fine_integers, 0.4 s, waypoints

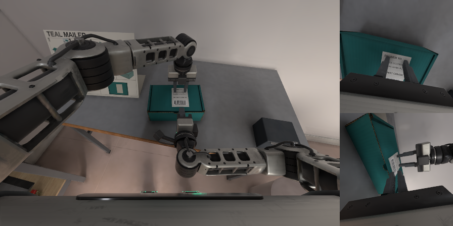R 387 -47 116, 96 0 -26, 26 0 96, 8. L 530 -49 97, 5 0 -100, 0 -100 0, 36. Base. Head 0 56. Camera 110 0 521, 56 0 -83, 0 -100 0
38659,-4677,11576,14037,14035,10698,825,53029,-4916,9739,31393,-59,840,3612,0,0,0,-16,9784

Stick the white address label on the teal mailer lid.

37859,-4674,11775,14044,14020,10689,912,53033,-4908,9346,31386,-62,836,3606,-2,-1,-2,-15,9779
